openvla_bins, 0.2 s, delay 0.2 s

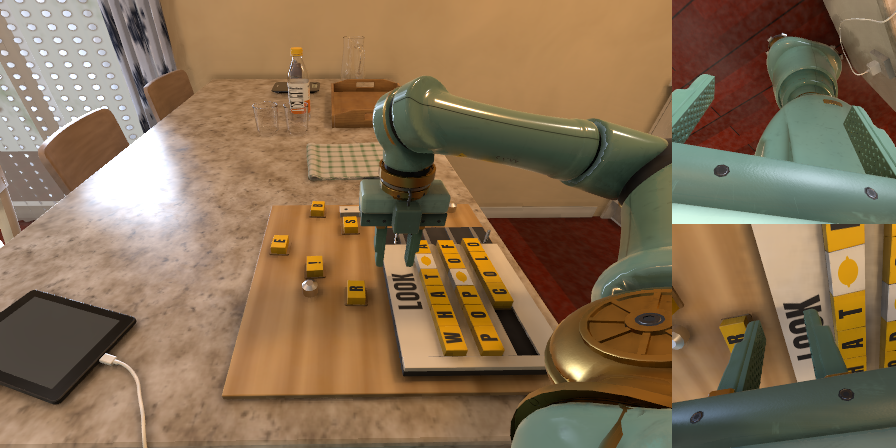R 88 49 494, 0 81 59, 100 0 0, 34. L -294 108 4, 0 81 59, 71 -41 57, 110. Base. Head -45 36. Camera 404, 0 -81 -59

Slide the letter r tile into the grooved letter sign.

119 133 126 128 129 128 79 128 128 128 128 128 128 255 128 128 128 128 128
